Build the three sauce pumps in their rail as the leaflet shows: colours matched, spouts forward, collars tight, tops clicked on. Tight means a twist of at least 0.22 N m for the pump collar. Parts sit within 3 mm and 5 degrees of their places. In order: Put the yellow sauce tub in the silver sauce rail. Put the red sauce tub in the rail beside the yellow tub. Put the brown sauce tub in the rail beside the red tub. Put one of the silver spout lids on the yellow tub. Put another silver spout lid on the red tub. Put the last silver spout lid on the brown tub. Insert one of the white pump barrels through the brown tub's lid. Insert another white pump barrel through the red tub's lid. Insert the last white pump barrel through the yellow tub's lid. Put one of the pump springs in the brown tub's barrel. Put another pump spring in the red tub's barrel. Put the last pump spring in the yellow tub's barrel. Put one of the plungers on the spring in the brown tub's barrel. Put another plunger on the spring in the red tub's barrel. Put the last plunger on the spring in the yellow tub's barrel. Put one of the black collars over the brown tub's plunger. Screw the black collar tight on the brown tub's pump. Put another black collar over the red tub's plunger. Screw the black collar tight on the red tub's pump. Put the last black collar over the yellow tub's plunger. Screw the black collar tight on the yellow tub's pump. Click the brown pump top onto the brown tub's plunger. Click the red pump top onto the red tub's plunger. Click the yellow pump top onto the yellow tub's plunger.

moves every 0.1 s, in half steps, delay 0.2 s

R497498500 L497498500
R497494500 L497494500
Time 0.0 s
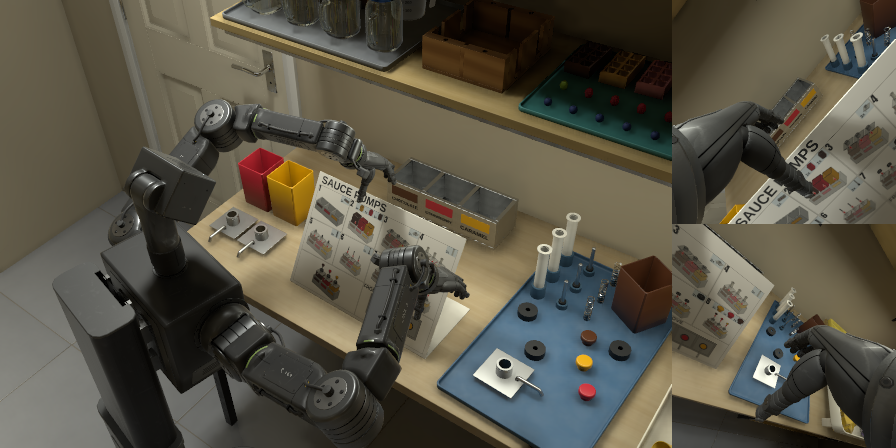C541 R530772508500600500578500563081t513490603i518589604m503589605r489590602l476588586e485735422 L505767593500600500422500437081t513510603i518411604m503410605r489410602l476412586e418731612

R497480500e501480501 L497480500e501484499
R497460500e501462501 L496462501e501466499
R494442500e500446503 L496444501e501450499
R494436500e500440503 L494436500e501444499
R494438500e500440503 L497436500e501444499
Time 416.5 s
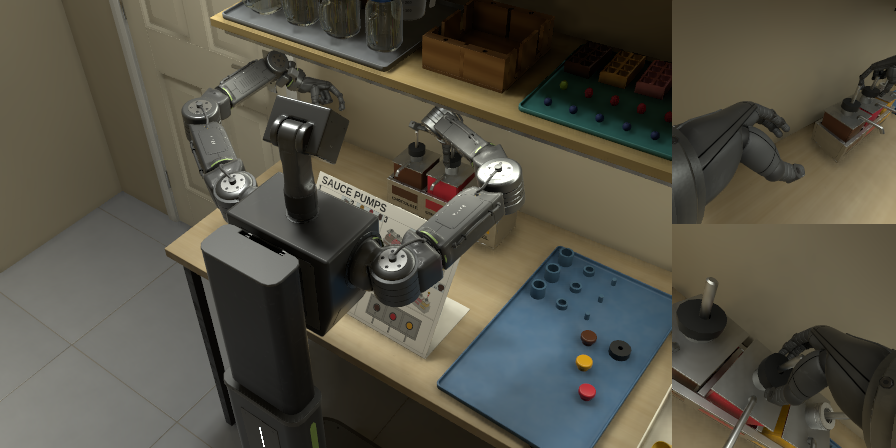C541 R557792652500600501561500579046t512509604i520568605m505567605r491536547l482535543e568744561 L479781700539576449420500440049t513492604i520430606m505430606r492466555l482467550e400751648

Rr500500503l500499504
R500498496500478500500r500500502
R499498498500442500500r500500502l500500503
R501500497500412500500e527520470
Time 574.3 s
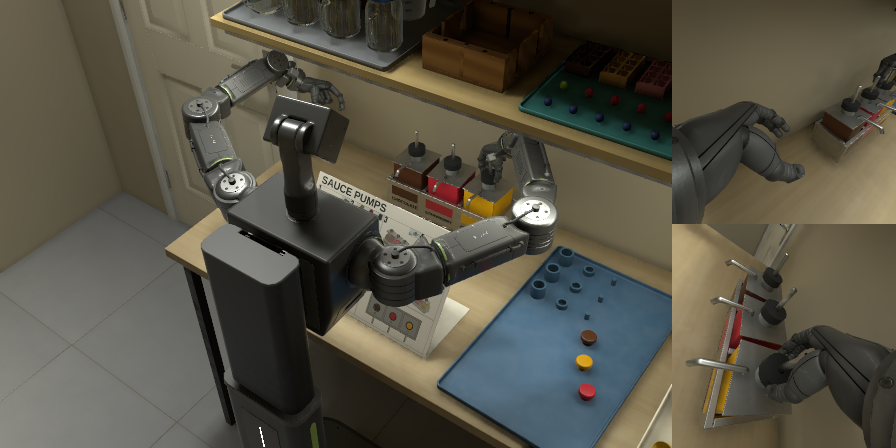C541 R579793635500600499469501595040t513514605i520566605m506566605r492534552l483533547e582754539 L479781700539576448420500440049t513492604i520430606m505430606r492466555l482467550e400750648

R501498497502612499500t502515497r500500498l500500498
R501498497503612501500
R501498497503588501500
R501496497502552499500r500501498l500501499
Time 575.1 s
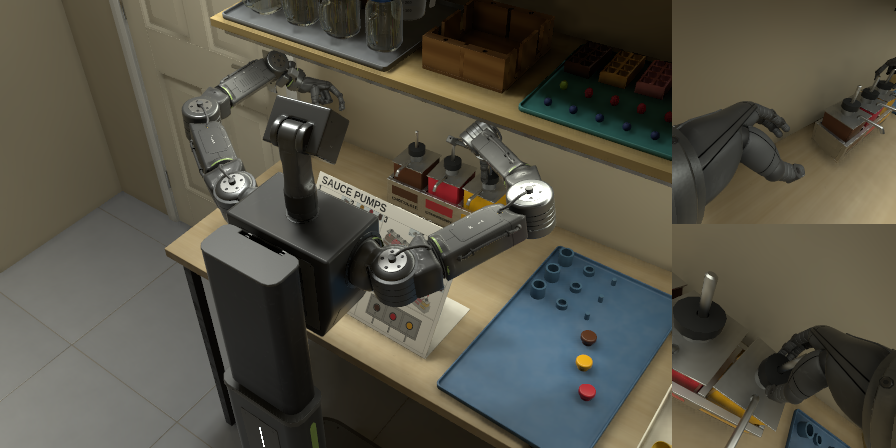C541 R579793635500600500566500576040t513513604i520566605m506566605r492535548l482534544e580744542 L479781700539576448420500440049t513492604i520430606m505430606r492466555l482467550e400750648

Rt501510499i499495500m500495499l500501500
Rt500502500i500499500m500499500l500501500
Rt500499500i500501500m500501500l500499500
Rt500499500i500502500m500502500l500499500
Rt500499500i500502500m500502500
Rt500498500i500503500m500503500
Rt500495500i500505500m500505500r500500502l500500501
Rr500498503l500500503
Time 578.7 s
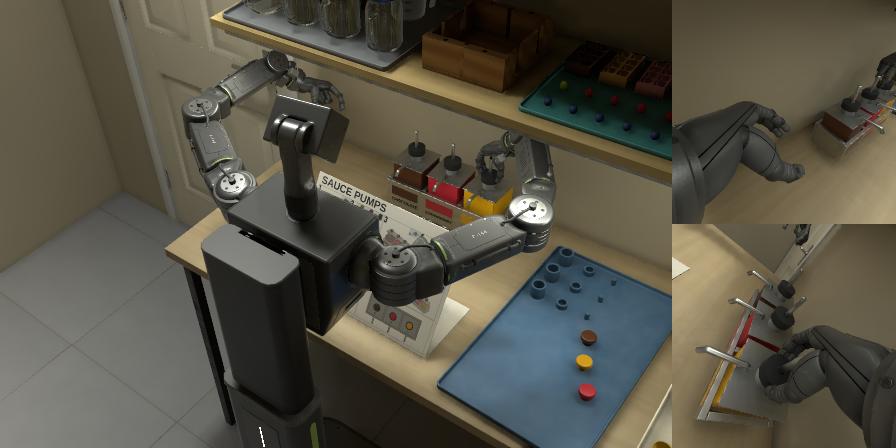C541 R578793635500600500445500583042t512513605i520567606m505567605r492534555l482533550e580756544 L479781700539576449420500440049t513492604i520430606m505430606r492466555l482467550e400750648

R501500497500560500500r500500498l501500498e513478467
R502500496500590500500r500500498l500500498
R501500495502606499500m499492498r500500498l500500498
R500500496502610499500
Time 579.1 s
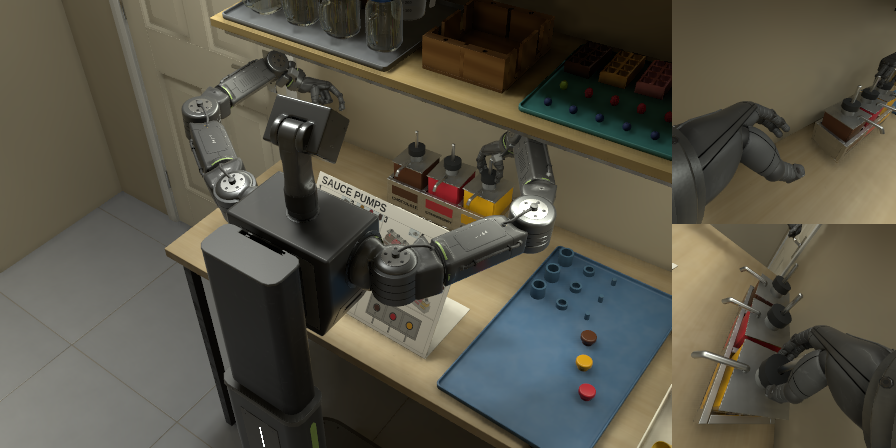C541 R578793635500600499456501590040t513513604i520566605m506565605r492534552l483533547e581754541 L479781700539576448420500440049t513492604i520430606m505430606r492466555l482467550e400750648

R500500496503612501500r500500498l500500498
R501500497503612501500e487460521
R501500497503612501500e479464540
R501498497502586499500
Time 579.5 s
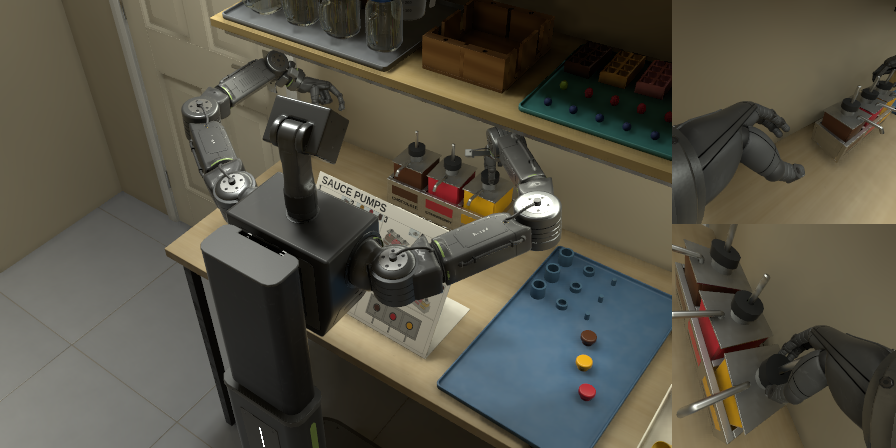C541 R578794635500600499517501599040t513513604i520566605m505565605r492533549l482533545e583747537 L479781700539576448420500440049t513492604i520430606m505430606r492466555l482467550e400750648

R501498497502552499500r499501499l500501499
hold
hold
hold
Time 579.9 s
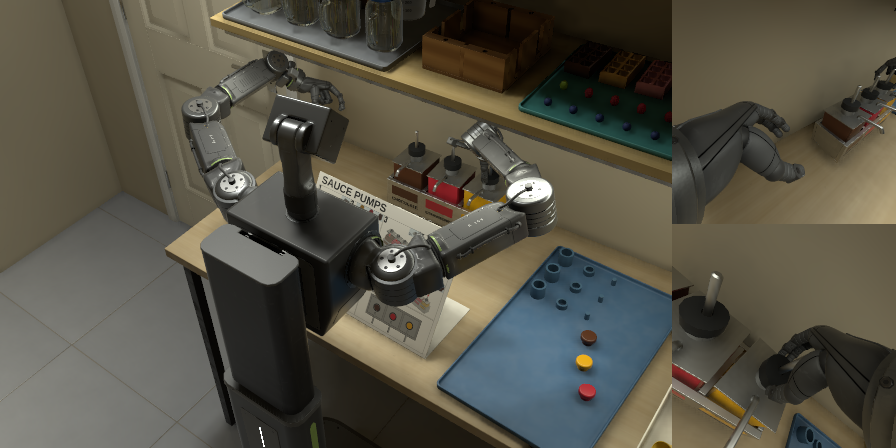C541 R579794635500600501564500577040t512513604i520565605m505565605r492534548l482533544e580742541 L479781700539576448420500440049t513492604i520430606m505430606r492466555l482467550e400750648

Rr500501499l500501500
Rt501511499i500495499m500495499r500501500
Rt500502500i500499500m500499500r500500501l501500500
Rt500499500i500501500m500501500r500499500l500499500
Rt500499500i500502500m500502500
Rt500499500i500502500m500502500
Rt500498500i500503500m500503500
Rt500495500i500505500m500505500r500500502l501500501
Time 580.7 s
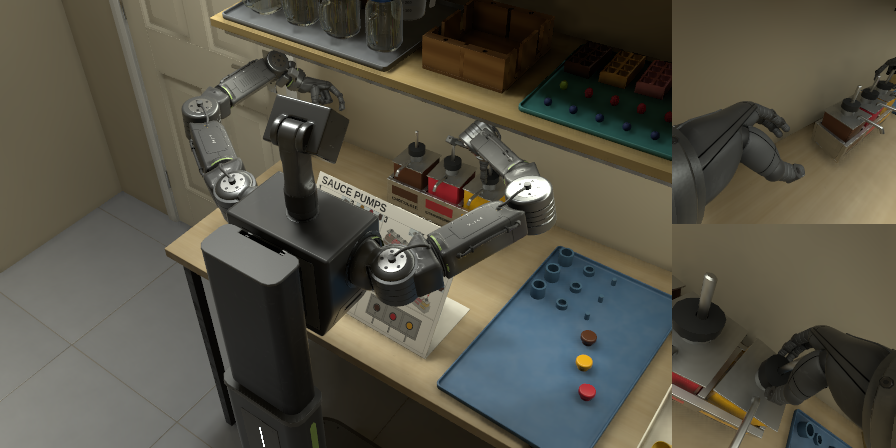C541 R579793635500600501566500575044t512510604i520567605m505567605r492534547l481534543e580742542 L479781700539576449420500440049t513492604i520430606m505430606r492466555l482467550e400750648

Rt500496500r500501504l500501503
Rm500503500r500500504l501499504
Rl500499502
R499500498500490500500r500500502l500500501
R498500497498456501500r500500502l500500501
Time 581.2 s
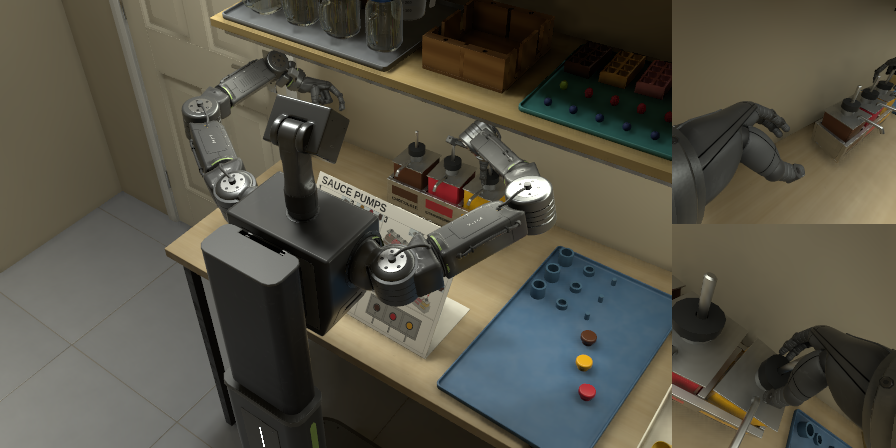C541 R579794635500600501566500575053t512506604i520572605m505572605r492534551l482534546e580742542 L479781700539576448420500440049t513492604i520430606m505430606r492466555l482467550e400750648

R500500496498422501500
R501500495500400500500r500500502l500500501
R504498495501392502500r500500502l500500501
R505498497503390501500l500500501
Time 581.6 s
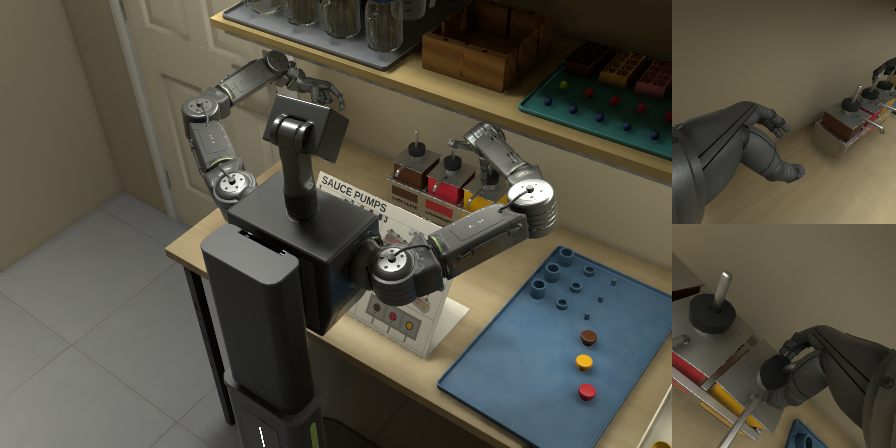C541 R578794635500600499549501587054t512506604i520572605m505572605r492534553l482533547e581743540 L479781700539576448420500440049t513492604i520430606m505430606r492466555l482467550e400750648

R503498498503388501500l501500502
R502498499503388501500r500500501
R501498497502398503500
R498498497502430503500
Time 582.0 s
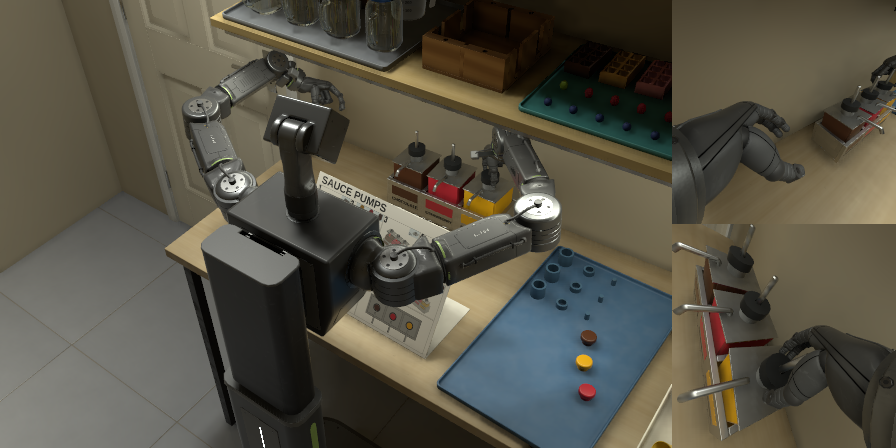C541 R579794634500600498488502599054t512506604i520572605m505572605r492534555l482533549e583750538 L479781700539577449420500440049t513492604i520430606m505430606r492466555l482467550e400750648

R498498497
R498498497503488501500
R500498496502496499500e496496505
Re499494505
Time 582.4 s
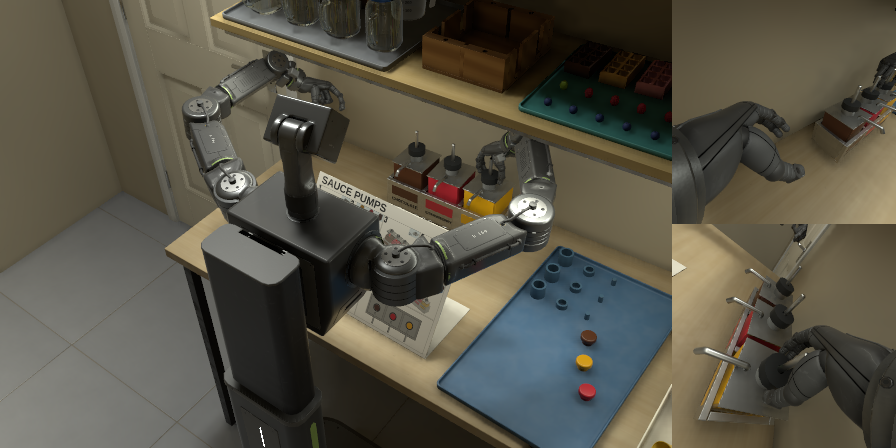C541 R579794635499600499446500584054t512506604i520572605m505572605r492534556l482533550e580755544 L479781700539577449420500440049t513492604i520430606m505430606r492466555l482467550e400750648

Le506506503
hold
hold
hold
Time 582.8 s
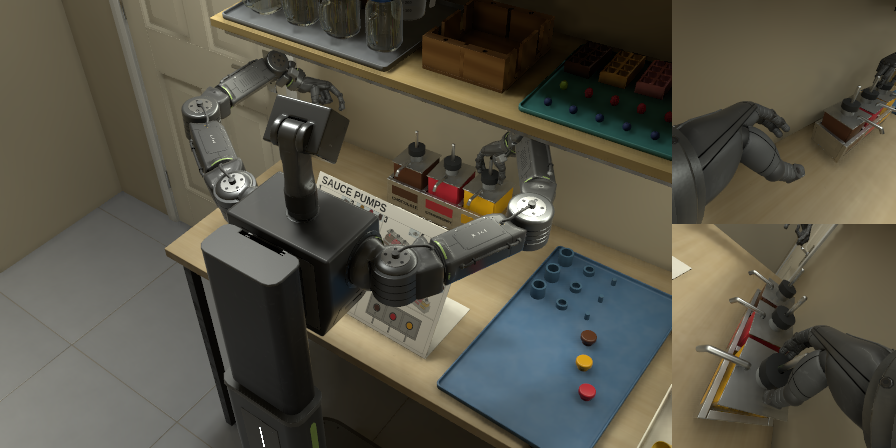C541 R579793635500600500444500583054t512506604i520572605m505572605r492534556l482533550e580754544 L479781700539577449420500440049t513492604i520430606m505430606r492466555l482467550e400750648

Rt500501500i500499500m500499500
Rt500505500i500495500m500495500
hold
Rt500505500i500495500m500495500
Rt500504500i500495500m500495500
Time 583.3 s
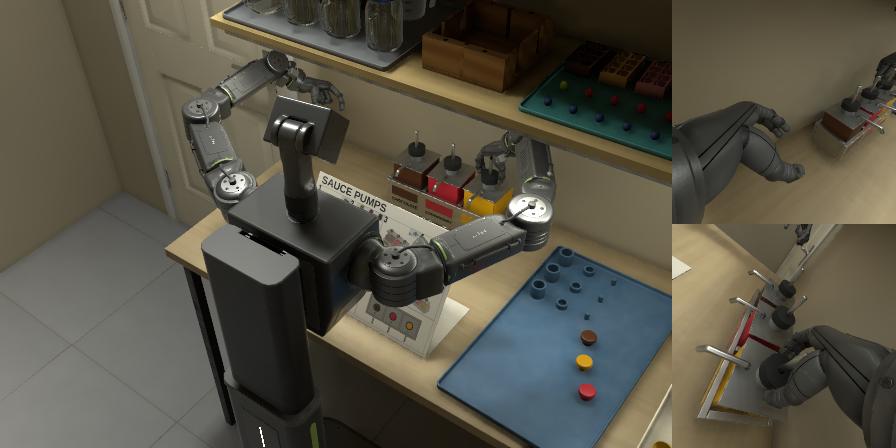C541 R579794635500600500444500583051t512507604i520571605m505571605r492534556l482533550e580755544 L479781700539577449420500440049t513492604i520430606m505430606r492466555l482467550e400751648

Rt500504500i500500499m500495500
Rt500499500i500499500m500499500
R500498496500512500500t501506500i500497500m500497499r500500499
R498498497500528500500t501512498i499493499m500495498r500500497l500500498
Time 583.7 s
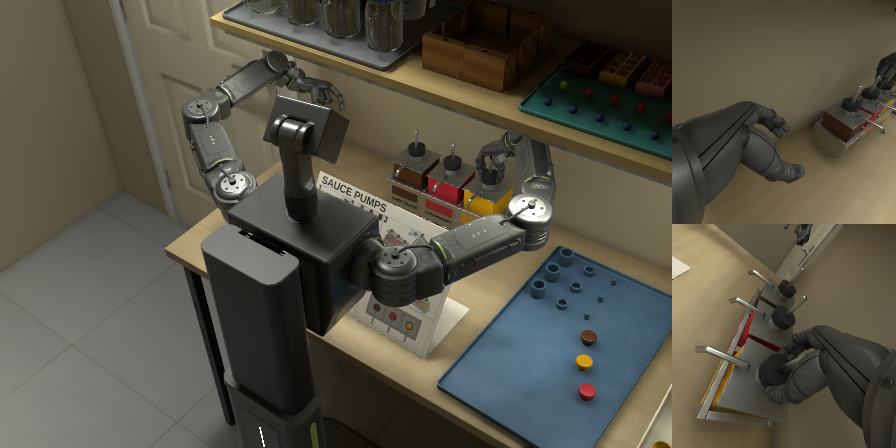C541 R579794635500600500444500583043t512511605i520567605m505566606r492534556l482533550e580755544 L479781700539576448420500440049t513492604i520430606m505430606r492466555l482467550e400751648

R498496497500542500500t501516498i499492499m500492498e509482476
R497496495500548500500t501514498l500500498
R498496497500550500500t502516497i499492499m500491498r500500498l500500498
R498496497500548500500r500500498
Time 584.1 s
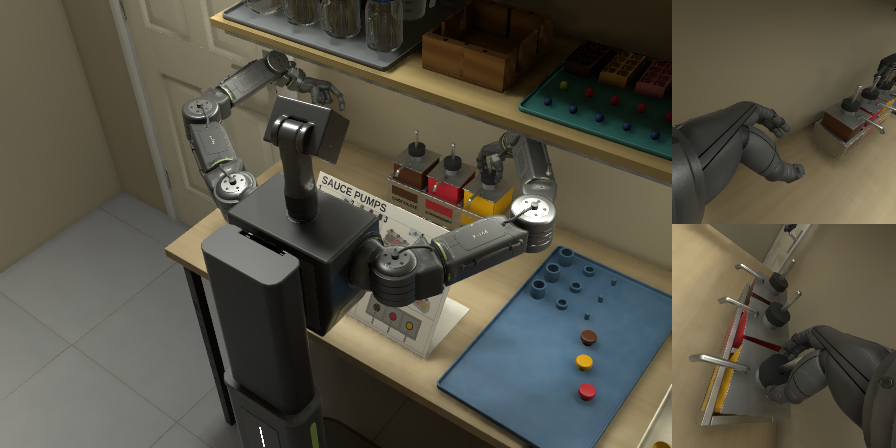C541 R578794635500600499458501591040t512513605i520566605m505566605r492534553l482533548e581754541 L479781700539576448420500440049t513492604i520430606m505430606r492466555l482467550e400751648

R498496497500548500500r500500498l500500498
R498496497502550499500
R498496497502550499500r500500498l500501498
R498496497502550499500
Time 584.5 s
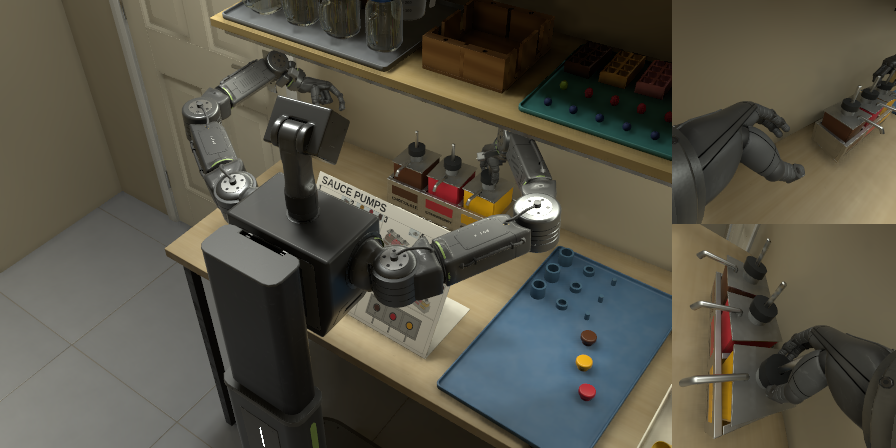C541 R578794635500600499486501599040t512513604i520566605m506565605r492534551l482533546e582750538 L479781700539576448420500440049t513492604i520430606m505430606r492466555l482467550e400751648

R498496497500550500500e496474505
R498498497500550500500r500501498l500501498e493474509
R498498497500550500500
R498498497500550500500
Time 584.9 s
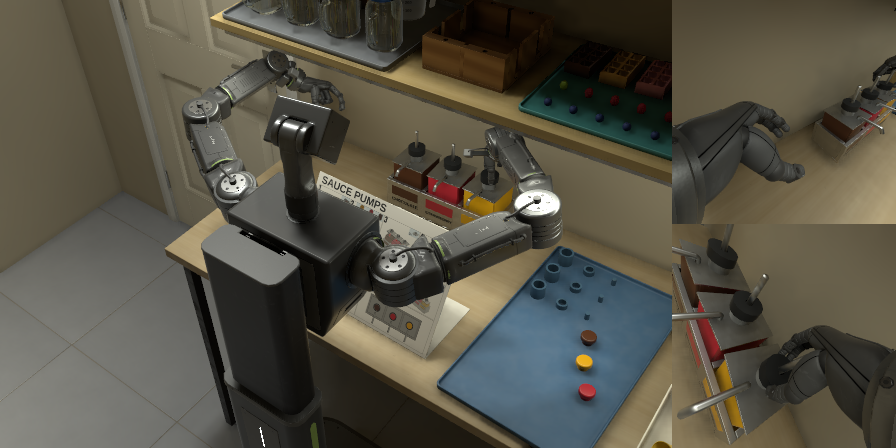C541 R578794635500600499515501599040t512513604i520566605m506565605r492534549l482534544e583746536 L479781700539576448420500440049t513492604i520430606m505430606r492466555l482467550e400751648

R499496498500550500500
R499496498500550500500t503515497m499491498r500501499
R499496498500550500500
R498496497500550500500
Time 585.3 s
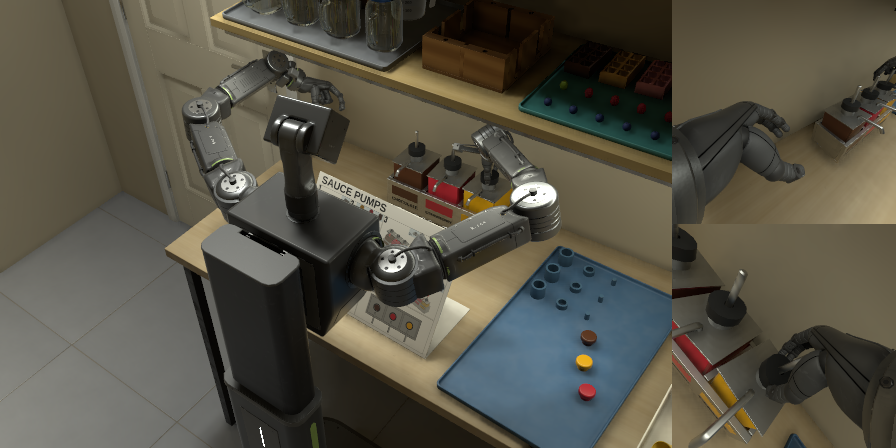C541 R578794635500600499543501590040t512513604i520566605m506565605r492535548l482535543e581743538 L479781700539577448420500440049t513492604i520430606m505430606r492466555l482467550e400751648

R498496497500538500500
hold
hold
hold
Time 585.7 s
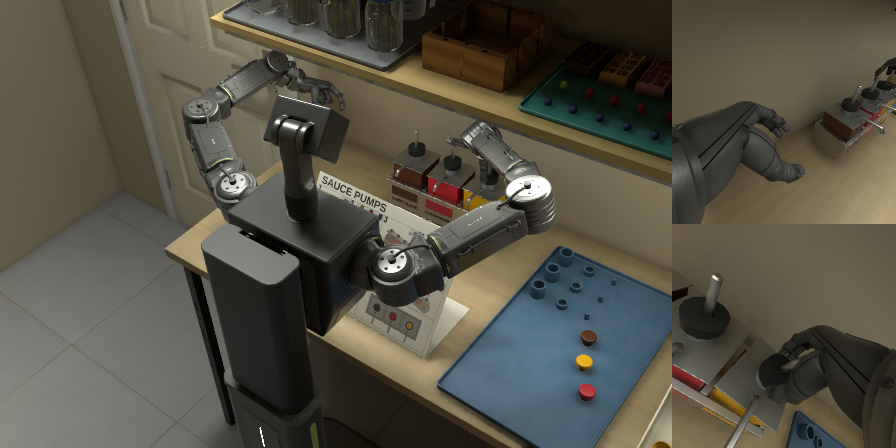C541 R578794635499600499564501576040t513513604i520566605m505565605r492535547l482535543e580741542 L479781700539577448420500440049t513492604i520430606m505430606r492466555l482467550e400751648

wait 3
R498496497
hold
hold
Rt501510499i500495500m500495499
Rt500502500i500499500m500499500
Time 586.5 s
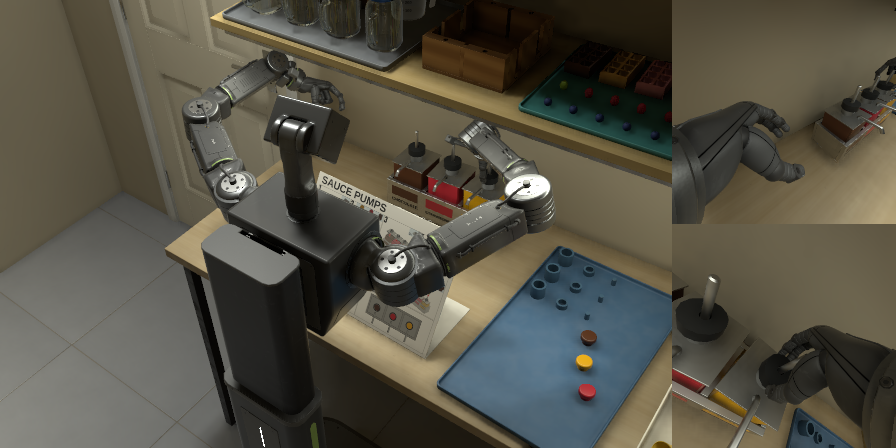C541 R578793635499600499566501575040t513513604i520566605m505565605r492535547l482535543e579741542 L479781700539577448420500440049t513492604i520430606m505430606r492466555l482467550e400751648

R500496496t500499500i500501500m500501500
Rt500499500i500501500m500501500
Rt500498500i500502500m500502500
Rt500498500i500503500m500502500
Rt500495500i500505500m500505500r500500501l500500501
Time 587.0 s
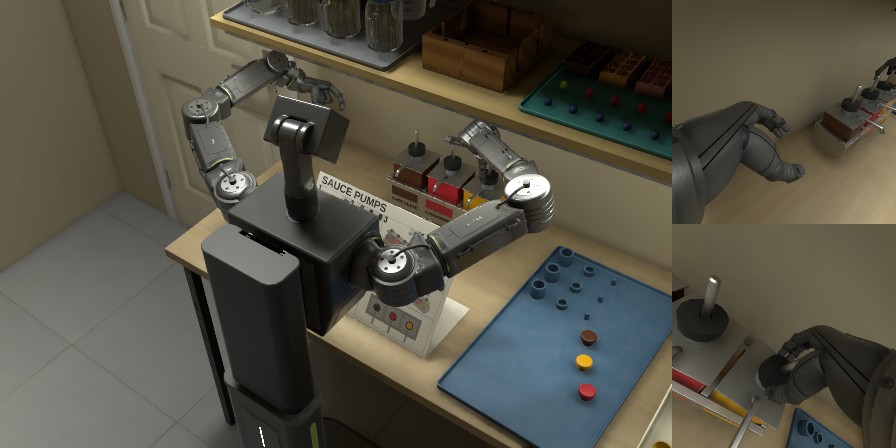C541 R578793635499600499566501575043t512511604i520567605m505567606r492535547l482535543e579741542 L479781700539576449420500440049t513492604i520430606m505430606r492466555l482467550e400751648

Ri500503500r500499505l501498503
Ri500502500r500499504l500499504
Rl501498504
R501498497500490500500r500500502l500499504e499496498
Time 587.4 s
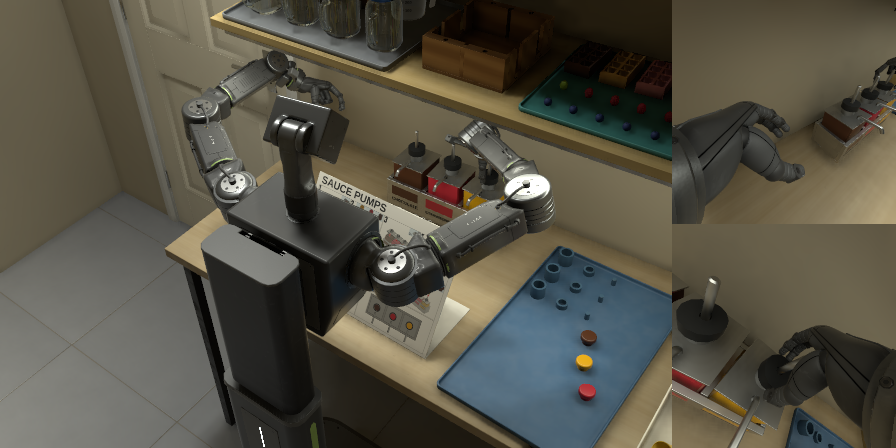C541 R578793635499600499566501575052t512507604i520572605m505571606r492535548l482535544e579741542 L479781700539576449420500440049t513492604i520430606m505430606r492466555l482467550e400751648

R501500497500458500500l500499503e508504482
R502500496502424499500r500500502e517516469
R502500496502400499500l500500501e519528466
R504498495503390501500r500500502
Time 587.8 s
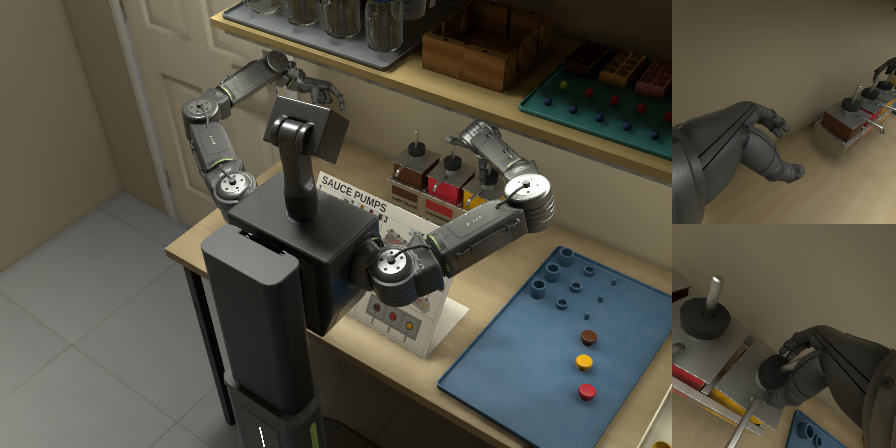C541 R578793635500600499560501580054t512506604i520572605m505572606r492534552l482533549e579741541 L479781700539576448420500440049t513492604i520430606m505430606r492466555l482467550e400751648

R505498497503388501500
R505496497503388501500
R505498497503388501500r500500501
R503498498504398502500
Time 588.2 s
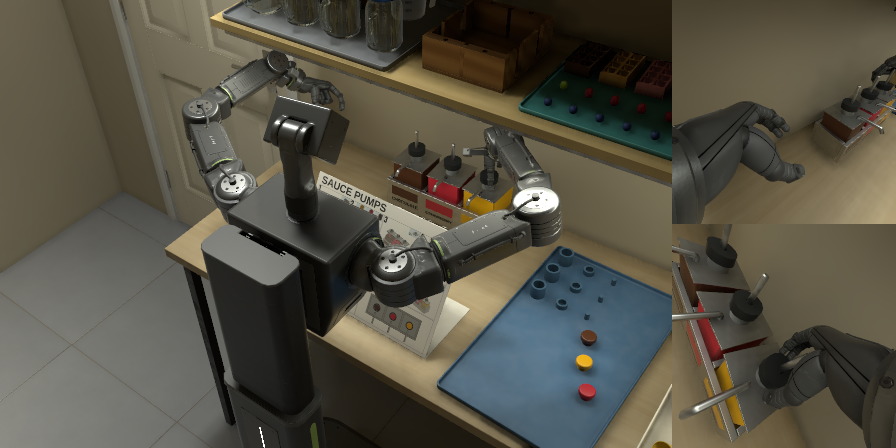C541 R578793634500600498505502600054t512506604i520572605m505572606r492534554l482533550e582746537 L479781700539577449420500440049t513492604i520430606m505430606r492466555l482467550e400751648

R501498497504430502500
hold
hold
hold
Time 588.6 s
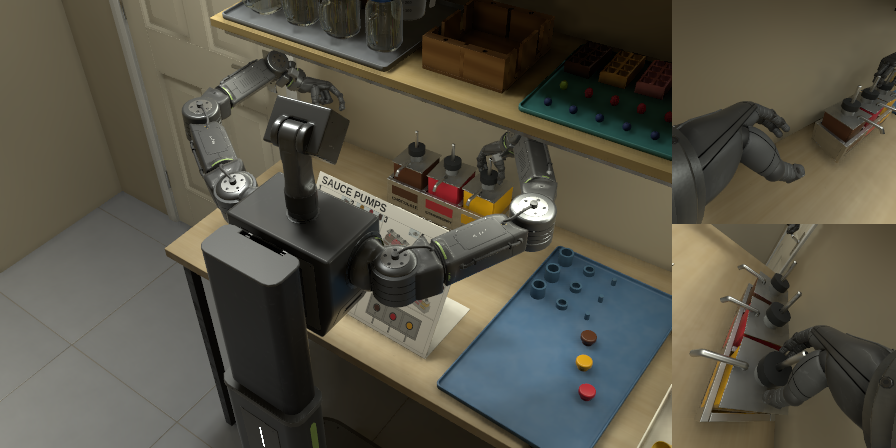C541 R579793635500600500449501586054t512506604i520572605m505572606r492534555l482533550e581754543 L479781700539577449420500440049t513492604i520430606m505430606r492466555l482467550e400751648

hold
hold
hold
R499500498
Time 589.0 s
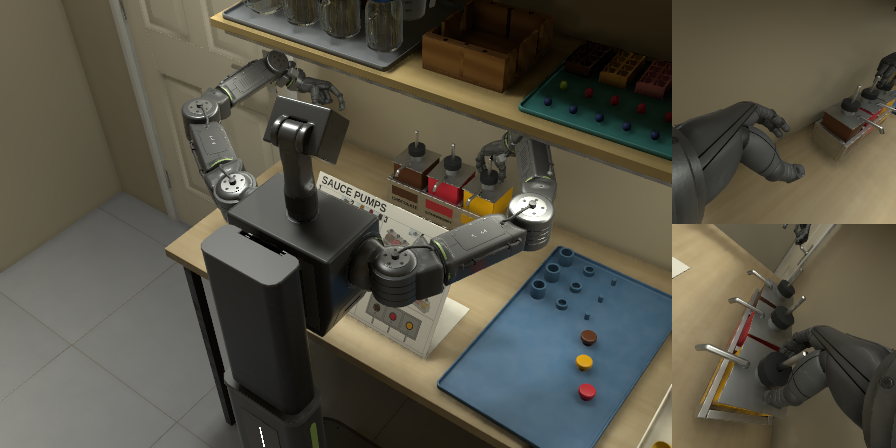C541 R579793634500600500445500583054t512506604i520572605m505572606r492534555l482533550e580754543 L479781700539577449420500440049t513492604i520430606m505430606r492466555l482467550e400751648

R501500497
hold
R501500497
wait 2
Rt500504500i500496500m500496500
Rt500505500i500495500m500495500
Rt500505500i500495500m501495500
Rt500505500i499500500m501495500
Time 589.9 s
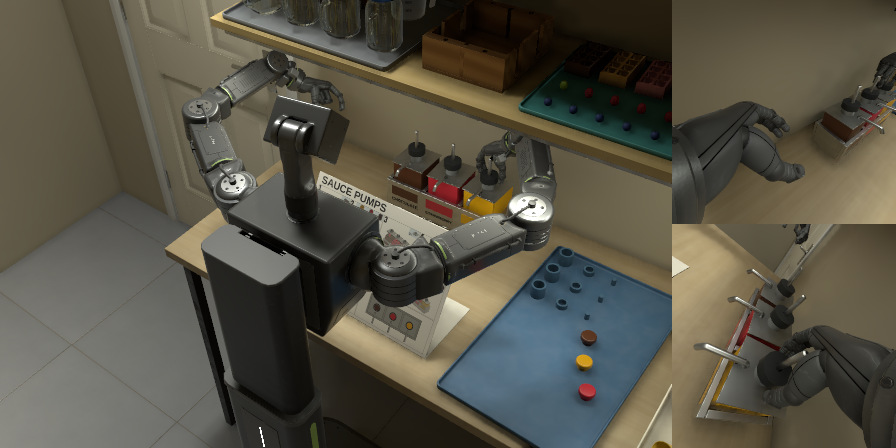C541 R579793635500600500445500583052t512507604i520571605m505572606r492534555l482533550e580754544 L479781700539576449420500440049t513492604i520430606m505430606r492466555l482467550e400751648

Rt500504500i500501500m500494500
Rt500504500i500501500m500499500
Rt500501500i500499500m500498499
Rt500507499i500496499m500496498r500500499
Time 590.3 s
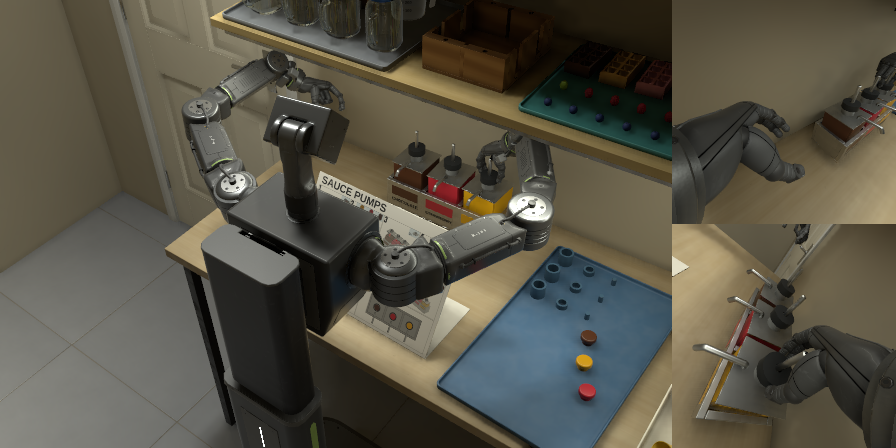C541 R579793635500600500445500584043t513512605i520570605m505566606r492534555l482533550e580754544 L479781700539576448420500440049t513492604i520430606m505430606r492466555l482467550e400751648

Rt501512498i500493499m500492498r500500497l501500498
Rt501514498i500492500m500491498
R500498496500504500500t501515498i499492500m500490498
R498498497500518500500t501515497r500500498l500500498
R497498495500534500500t501514497r500500498e508486479
R497498495502544499500t501510499i500495500m500493499r500500498l500500498e510480473
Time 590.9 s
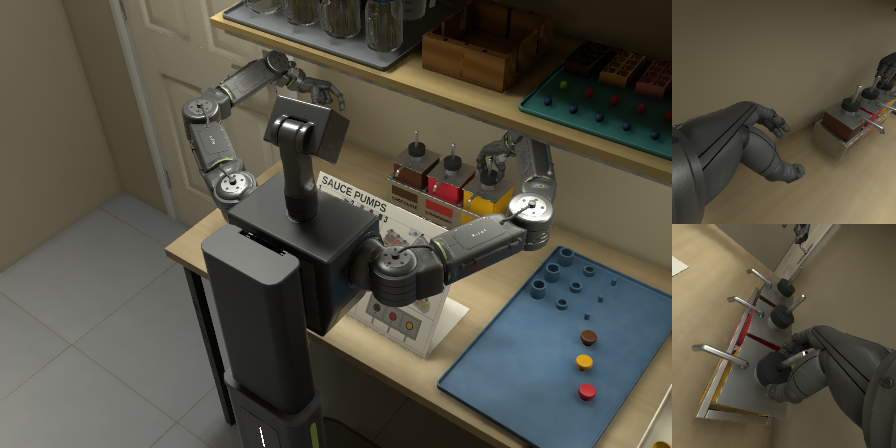C541 R579793635500600500445500584040t513514604i520568605m505565605r492534552l483533548e580754543 L479781700539576448420500440049t513492604i520430606m505430606r492466555l482467550e400751648

R497498495502548499500m500494499r499500498l500501498e509476476
R497498495500548500500t502512498i499495499r499500498
R498498497501550502500t503514498i499494499m500492498r500500498l500501498
R498498497501550502500t504516497i499493499r500501498
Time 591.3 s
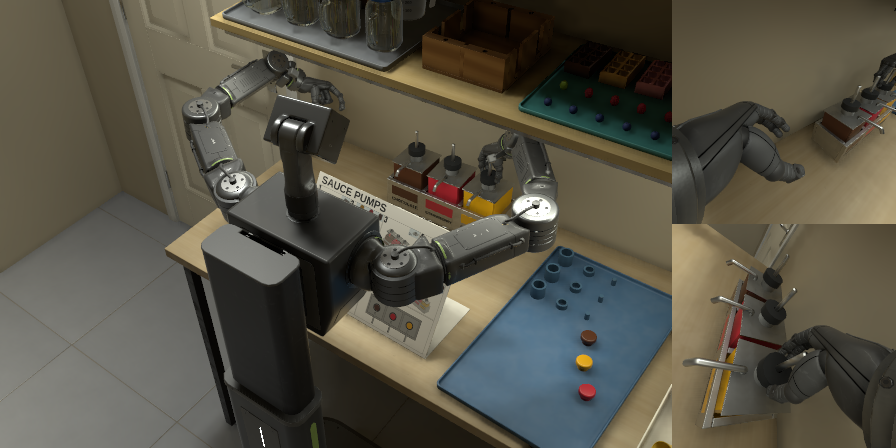C541 R579793635501600500465500594040t511514605i520567606m505565605r492534550l482533546e582751539 L479781700539576448420500440049t513492604i520430606m505430606r492466555l482467550e400751648

R498498497502550499500t504514497i499494499
R498498497500548500500t504512498i499495499m500493498l500501499
R499498498500548500500t503511499m500494499r500501499
R499498498500550500500t503513498m500493499e492474507
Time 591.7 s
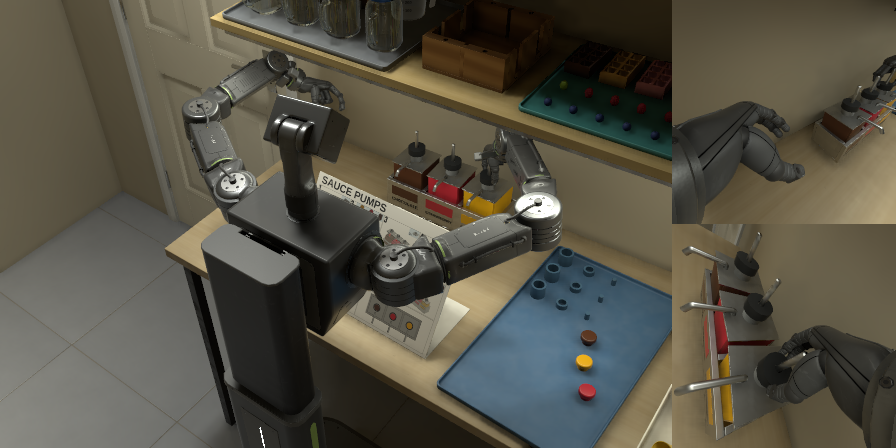C541 R579793634500600500493500600039t512514604i520567605m505565605r492535548l482534544e583748536 L479781700539577449420500440049t513492604i520430606m505430606r492466555l482467550e400750648

R499498498502550499500t502511498i499495500m500494499r500501499e492474510
R499498498502550499500t502514498
R499498498500550500500t503515497i499494499m500493498
R499498498500550500500t503516497i499494499
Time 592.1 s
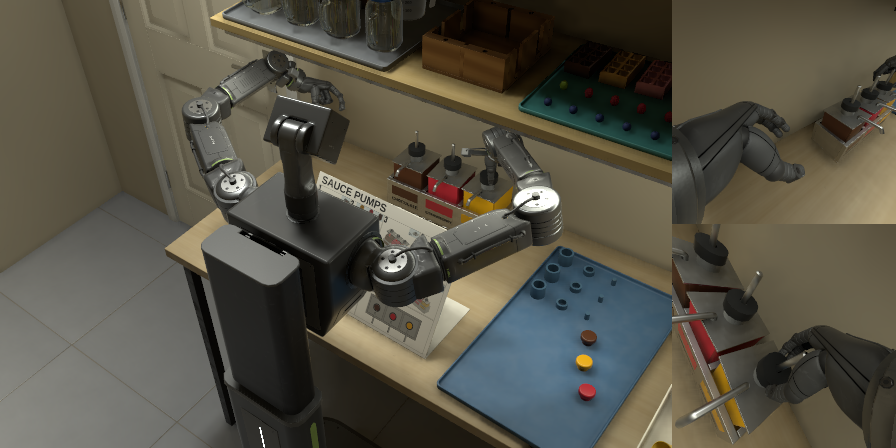C541 R579794634501600500522500598040t512513604i520567605m505564605r492536547l482535543e582743537 L479781700539577449420500440049t513492604i520430606m505430606r492466555l482467550e400751648

R499498498500550500500
R499498498500550500500
R499498498500544500500
R499498498500530500500
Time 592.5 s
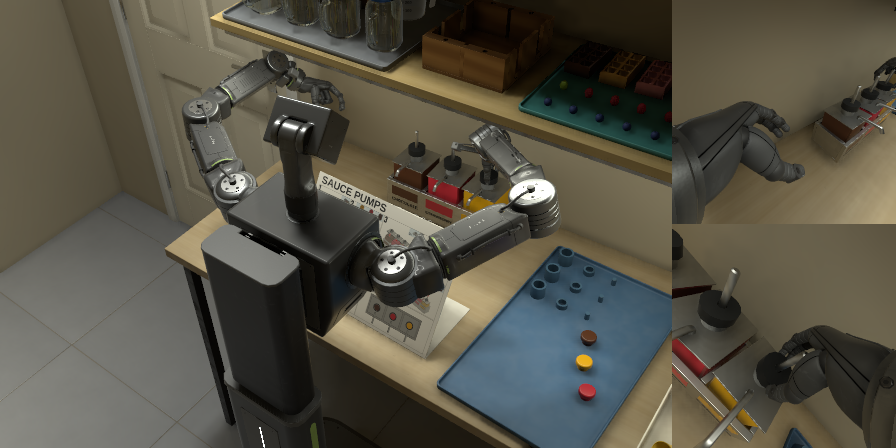C541 R579794634500600500549500587039t512514604i520566605m505564605r492536547l482535543e581741539 L479781700539577449420500440049t513492604i520430606m505430606r492466555l482467550e400751648

hold
hold
hold
hold
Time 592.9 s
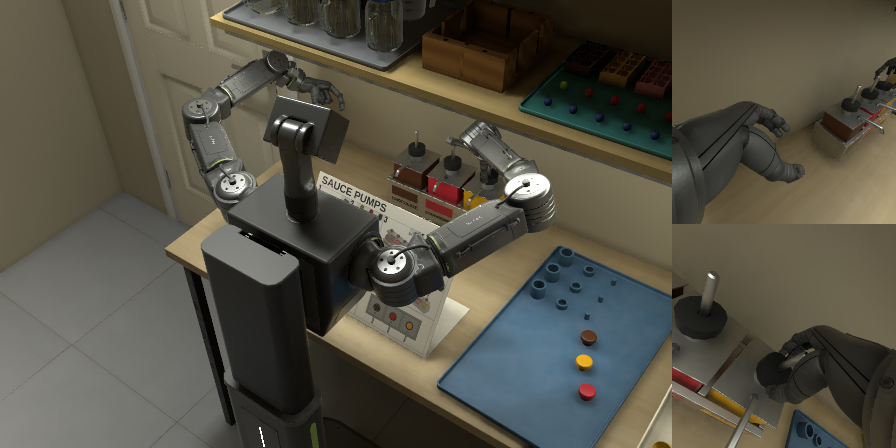C541 R579794634500600500565500576039t512514604i520566605m505564605r492536547l482535543e579740542 L479781700539577449420500440049t513492604i520430606m505430606r492466555l482467550e400751648

Rt502510499i500496500m500495499
Rt501502500i500499500m500499500
Rt500499500i500501500m500501500
Rt500499500i500502500m500501500
Rt500499500i500502500m500502500
Rt500498500i500503500m500503500
Rt501494500i500505500m500507500r500500501l500500501
Ri500503500r500497503l501498502
Rt501496500r500498505l500498504
